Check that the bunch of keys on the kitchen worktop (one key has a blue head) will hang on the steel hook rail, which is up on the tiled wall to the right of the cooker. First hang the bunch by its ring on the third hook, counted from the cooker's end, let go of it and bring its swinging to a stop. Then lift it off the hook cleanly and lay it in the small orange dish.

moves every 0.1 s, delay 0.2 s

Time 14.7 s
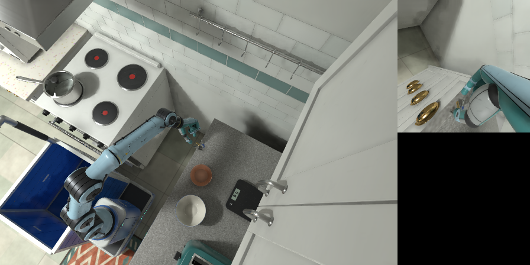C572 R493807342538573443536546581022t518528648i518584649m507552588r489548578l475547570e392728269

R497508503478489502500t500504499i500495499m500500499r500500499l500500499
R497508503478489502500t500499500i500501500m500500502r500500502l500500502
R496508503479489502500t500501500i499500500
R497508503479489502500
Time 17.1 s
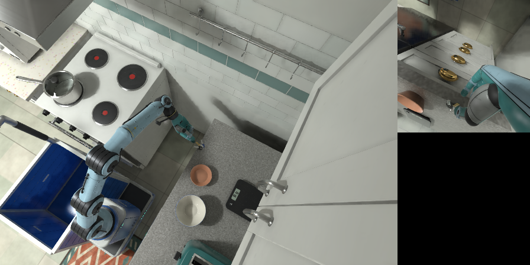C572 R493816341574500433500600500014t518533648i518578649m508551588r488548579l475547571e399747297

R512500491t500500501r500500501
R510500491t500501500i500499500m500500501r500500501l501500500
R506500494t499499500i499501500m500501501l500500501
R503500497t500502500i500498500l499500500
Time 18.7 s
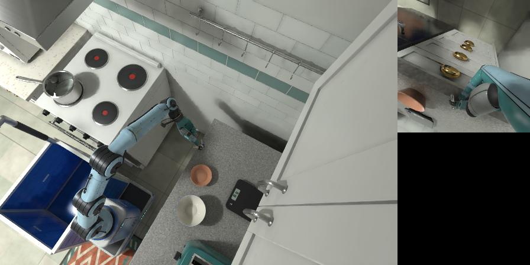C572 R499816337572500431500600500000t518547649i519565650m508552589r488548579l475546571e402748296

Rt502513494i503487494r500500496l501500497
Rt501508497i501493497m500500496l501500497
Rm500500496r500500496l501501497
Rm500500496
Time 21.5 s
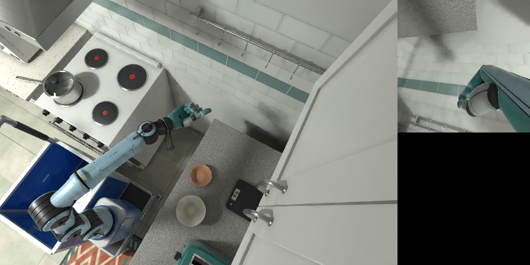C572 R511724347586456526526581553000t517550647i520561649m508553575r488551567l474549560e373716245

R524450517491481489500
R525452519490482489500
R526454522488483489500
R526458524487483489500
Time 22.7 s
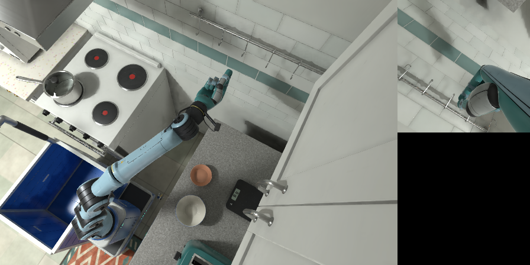C572 R529688368547450573527587542000t517550647i520561649m508554575r488551567l474549560e405728260

R480517525502497503500t503514495i503486494m500500499r499500499l500501500
R469529537504496506500t502510497i501490496m500499502r500499502l501499502
R464537541504496508500t501502499i500498499m500498508r500497507l501499503
R463543541504496509500t501495500i499505500m500499509r500499507l501498506
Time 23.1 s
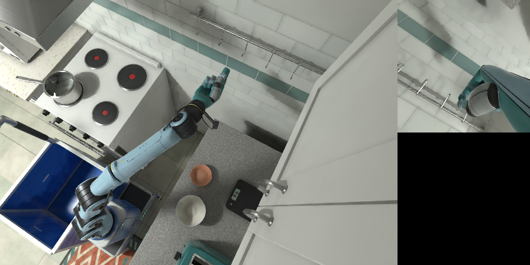C572 R526692372546450573525587543000t517550647i521562649m508554575r488551566l474550560e403727260

R464549540503497509500t501497500i500503500m500499506r500499505l500498505
R467553537502498510500t501495501i499505501m500500503r500500502l500499503
R469557534502500510500i499503501m500500503r500500502l500500502
R473560530501501510500t500496500i499504500r500500502l500500502
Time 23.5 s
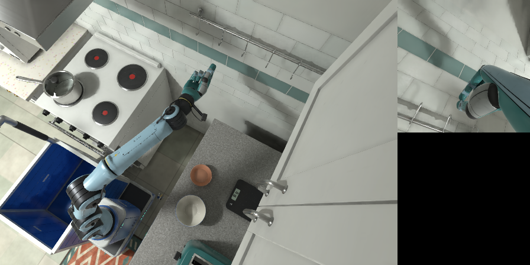C572 R514706386548451573514586548000t518546647i520565649m508552583r488549574l474547566e397725262

R475563527500502510500t500499500i500501500m500500503r500500502
R478565522499502510500t500498500i500502500r500500502l500500502
R481567519498503510500m500500502r500499502l501500502
R483569515497504510500t500498500i500502500
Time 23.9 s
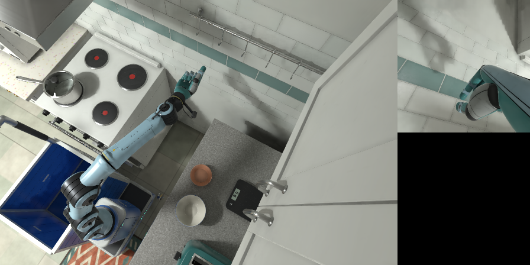C572 R505726395555456571505587549000t518543648i519569649m508552587r488549576l474547568e392725264

R484570513496505510500t500499500i500501500r500499501
R486571510496506510500t500498500i499502500r500499501l500499501
R488570507495506509500
R489571503494506509500t500498500i499502500
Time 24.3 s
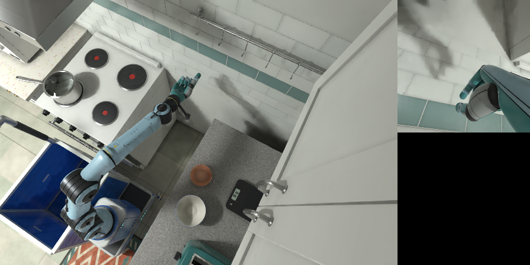C572 R500749401563465570497589546002t518541648i519570650m508552588r488548578l475547570e390726268

R490572501493507509500i500501500
R491571499493507509500t500498500i500502500
R492572496493508509500t500499500i500501500
R492572494493507508500t501498500i500503500
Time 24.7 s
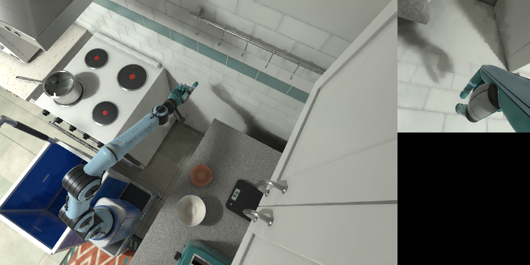C572 R497772402570476567492591541005t517539648i518572650m508552588r488548579l474546571e390728271

R491571491492508508500i500501500
R492570489491508508500t500498500i499502500
R492570487490508508500
R492570485490508508500t500498500i500502500
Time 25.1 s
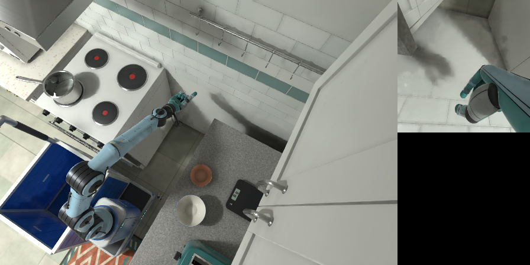C572 R494796400578489562487593534008t518537648i519574649m508552588r488548579l474546571e391732276

R492570483490508508500t500499500
R492569481490508508500t500499500i500502500
R492568479490508508500
R492567478489508508500t500498500i499502500
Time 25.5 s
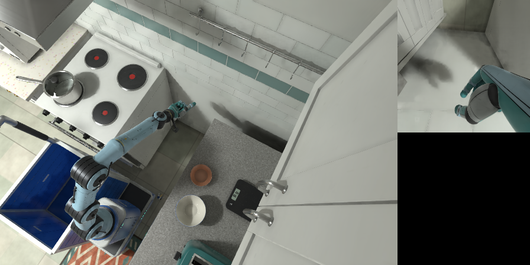C572 R492820395583502555481595525010t518536648i519575649m508552588r488548579l474546571e393733282

R491567476489508507500t500499500
R490566475488508507500t500498500i500502500
R489565473488508508500t500499500
R489564472488508508500t500498500i500502500
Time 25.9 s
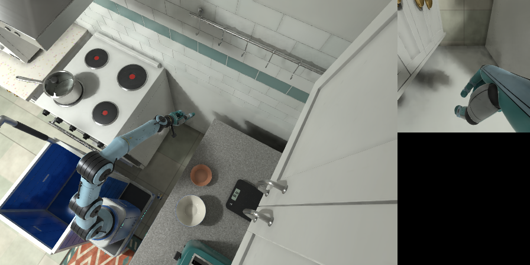C572 R490843387587516547475596515012t518534648i518577649m508552588r488548579l474546571e396737287

R489560471489508508500
R492544479492506505500
R496523488495503503500
hold
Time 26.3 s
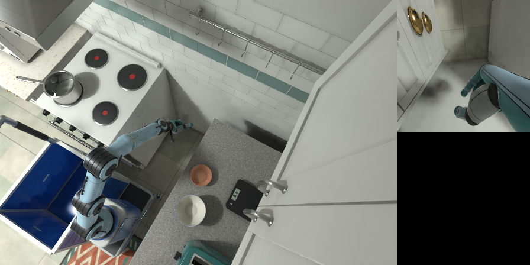C572 R487864377589529536468594505015t518533648i518578649m508552588r488548579l474546571e399743293

hold
R499500500
hold
hold
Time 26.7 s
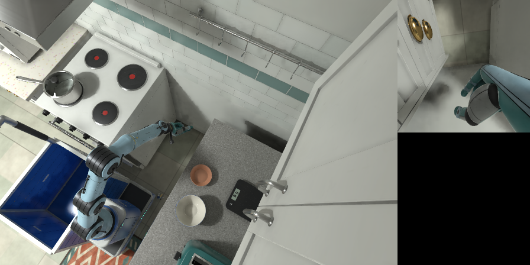C572 R486868375589531534466594503015t518532648i518578649m508552588r488548579l474546571e400745295

R496519490496503503500i500501500
R492539479492505505500
R488556469489507507500
R486559465488508508500
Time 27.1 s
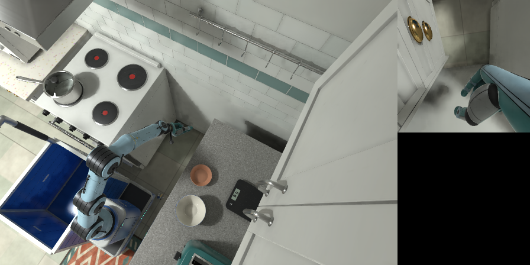C572 R486870374589533532465594502015t518532648i518579649m508552588r488548579l474546571e400745295

R485558464487508508500
R484558463487508509500
R483557462487508509500
R482556462487508510500
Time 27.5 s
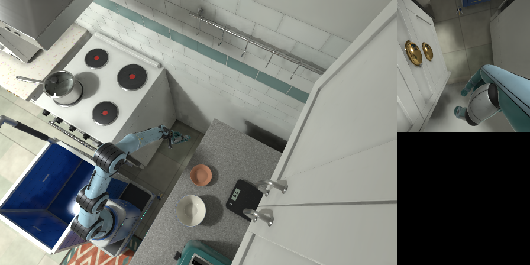C572 R481890362588544519457590492015t518532648i518579649m508552588r488548579l474546571e404752301

R481555461486508510500
R481554461486509510500
R479553460486509510500
R478553459487509511500
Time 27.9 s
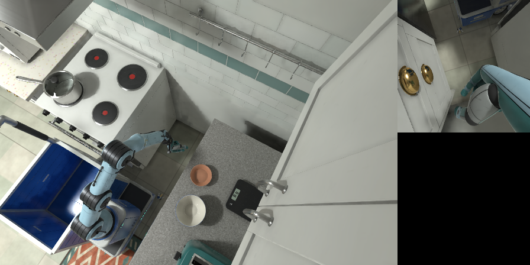C572 R475909348583555504446583483015t518532648i518579649m508552588r488548579l474546571e409761306

R477552459487509511500
R476551459487509512500
R475551459487509512500
R474550459487510513500
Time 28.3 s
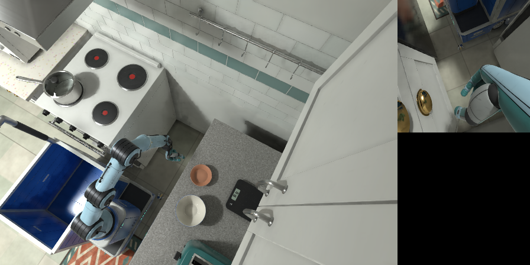C572 R468927334576564486435573477015t518532648i518579649m508552588r488548579l474546571e414772312

R472550459488510513500
R471550461488511513500
R470550461489511514500
R470551462489511514500
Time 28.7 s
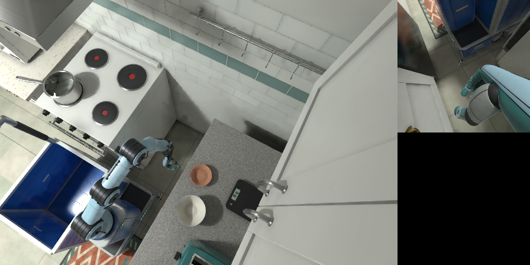C572 R459944320564570469423559475015t518532648i518579649m508552588r488548579l474546571e420785316

R469551463489512515500
R468552465490513515500
R467553468491514516500
R467554470492514516500
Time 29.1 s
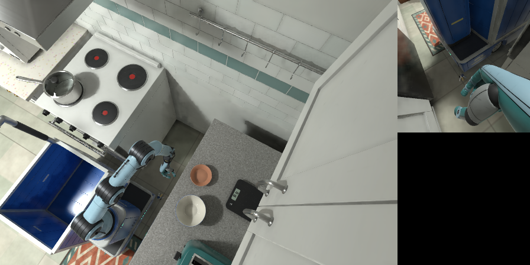C572 R448961306547574452412543479015t518532648i518579649m508552588r488548579l474546571e426802318

R468557473494515516500
R468559476495516516500
R471561480497517516500
R473562484498517515500
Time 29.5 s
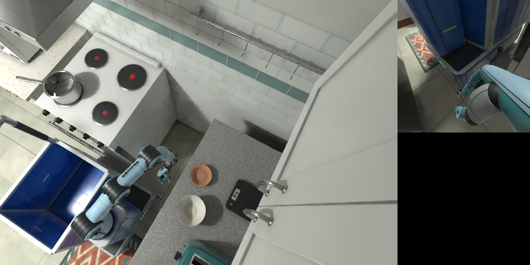C572 R436979296525575439403525491015t518532648i518579649m508552588r488548579l474546571e433823317

R479559489500517513500
R483556494502516511500
R489549498503514509500
R493542500504512507500
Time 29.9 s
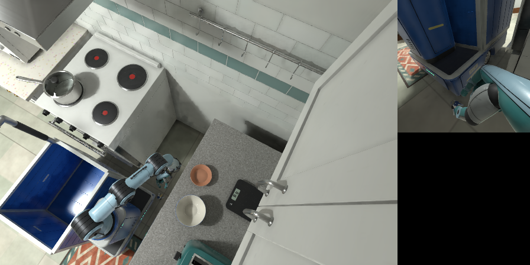C572 R427999291500575434401508510015t518532648i518579649m508552588r488548579l474546571e439848312

R497528500
R499515500
hold
hold
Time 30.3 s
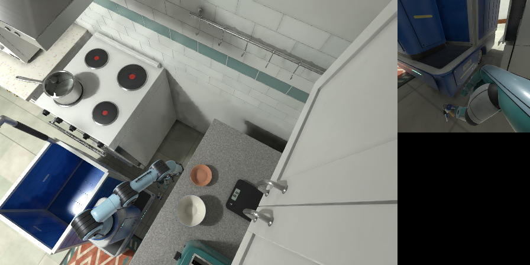C572 R423999291485576437402500522015t518532648i518579649m508552588r488548579l474546571e441866305

hold
hold
R498516495501502500500t500497500i499503500
R495532490501505500500t500498500i499501500
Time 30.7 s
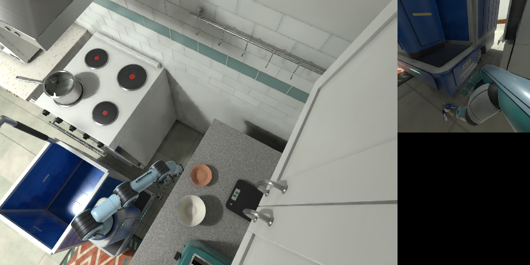C572 R423999291485577438403500522015t518532648i518579649m508552588r488548579l474546571e441867304

R493544484502506499500t500495500i499504500
R492545483502506499500t500496500i500504500
R492539483502505499500
R491531483
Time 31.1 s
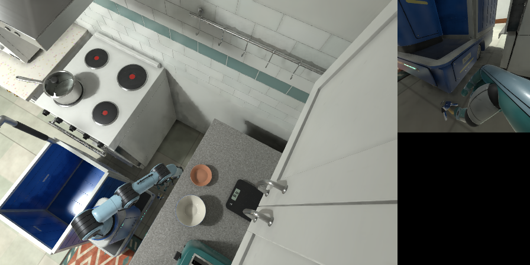C572 R422999288483577439404500527020t517529648i518582649m508552588r488548579l474546571e441874301

R492524484502502499500i500501500
R492520484
R494513489501501499500
R496507494
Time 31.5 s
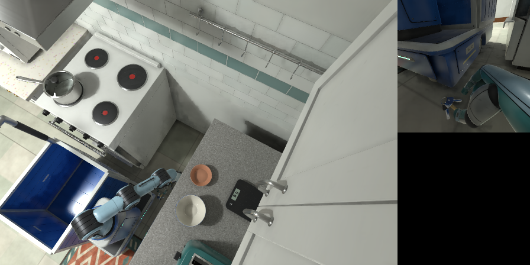C572 R419999282480578441405500531024t517527648i518585649m508552588r488548579l474546571e441885295

hold
hold
hold
R498505496
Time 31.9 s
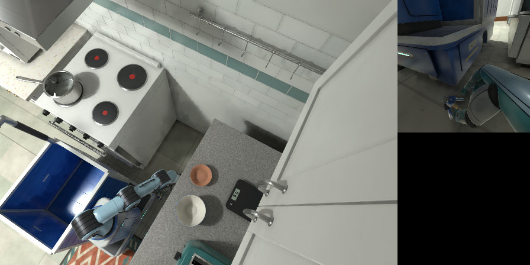C572 R418999280480579442405500532024t517527648i518585649m508552588r488548579l474546571e440887293

R496510493t501501500i500499500
R495513492
R496512493
R498508496
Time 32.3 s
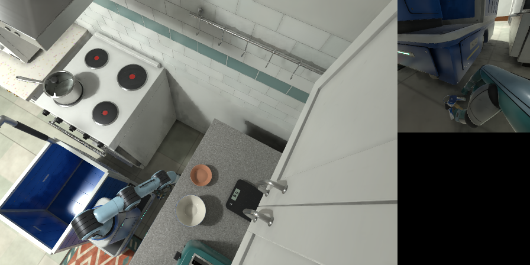C572 R417999279480579442405500532023t518527648i518584649m508552588r488548579l474546571e440888292

hold
hold
Rt500501500i500497500
Rt500505500i500494500
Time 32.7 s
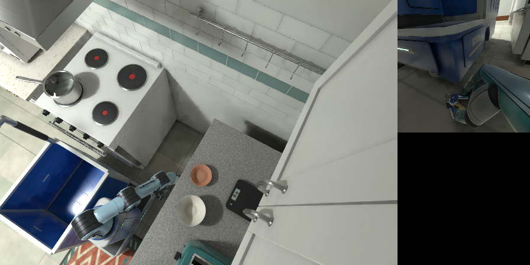C572 R417999277481579442405500532023t518528648i518584649m508552588r488548579l474546571e439892291

Ri500495500
Rt500501500i500498500
Rt500504499i501494499m500499498r500501498l501501499
Rt500501500i500499500m500499500r500501500l501500500
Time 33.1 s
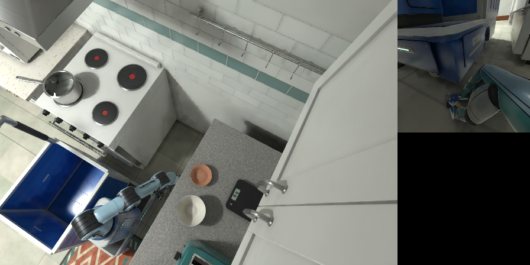C572 R417999277481579442405500532016t518532648i518579650m508552588r488548579l474546571e439892291

hold
Rr500500501
Rt499500500
hold
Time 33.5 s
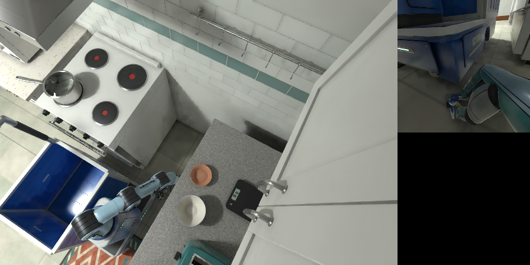C572 R417999277481579442405500532014t518533648i518578649m508551588r488548578l475546571e439892291

hold
R504500507503496500500
R508500513505492499500
R513499520507488498500
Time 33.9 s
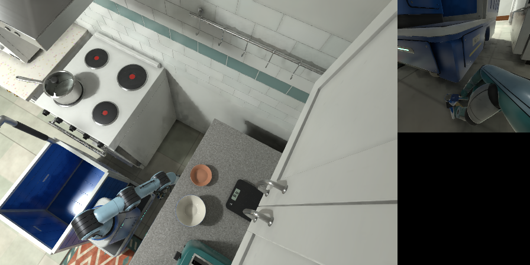C572 R417999277481579442405500532014t518533648i518578650m508551588r488548579l475546571e439892291

R515499523508487498500
R518499524509486498500
R520499524509486498500
R522499523509487499500
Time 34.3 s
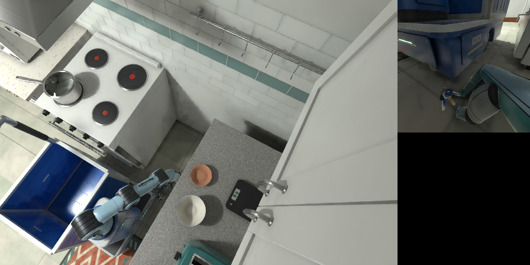C572 R421999284489583446402500519013t519533648i518578650m508551588r488548579l475546571e437890295

R523499522508487499500t498499501
R523499520508488500500
R524499519508488500500
R525499518507488500500
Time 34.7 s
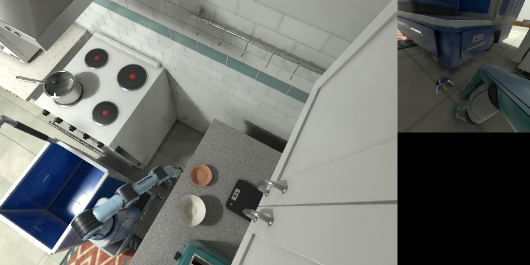C572 R428999291498589454400500504013t519534648i518578650m508551588r488548579l475546571e436888298

R525500518507489500500t498498500
R526500518507489500500
R525500516506490500500t498497500
R518500511504493500500
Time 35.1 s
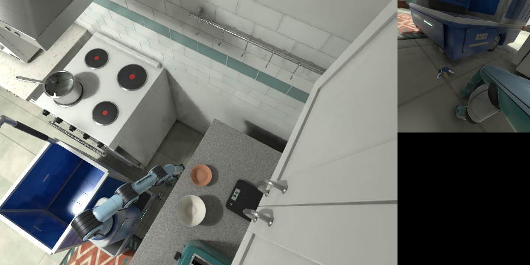C572 R437999298503592461400500491013t518534648i518578650m508551588r488548579l475546571e435888300

R510500506
hold
R501500500501499500500
hold
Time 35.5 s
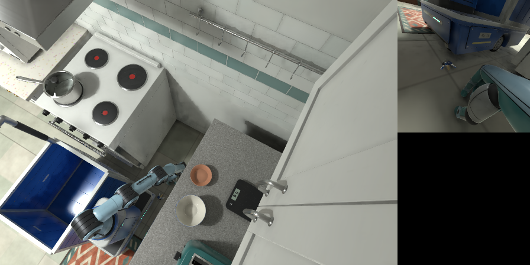C572 R442999302505594466401500484013t518533648i518578650m508551588r488548579l475546571e434889300

hold
Rt499498500
R495497496498504500500t499496500i499502500
R487490490494510501500
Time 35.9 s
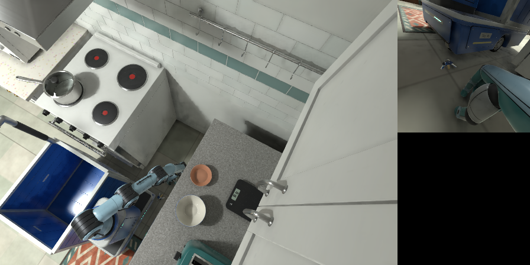C572 R442999302506594467401500483014t517533648i518578650m508551588r488548579l475546571e435889300

R479486484491516501500t501497500i500503500
R475486480490519502500t501500500
R474490479490520502500t501500500i500503500
R474496478489521502500
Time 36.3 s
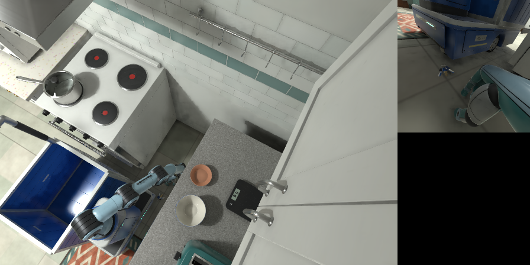C572 R438999298501592460400499494019t517529648i518580650m508551588r488548579l475546571e436887300

R476498480489521502500t501499500
R476500479489521502500
R476501479490520502500i500501500
R478502479490519502500t500499500
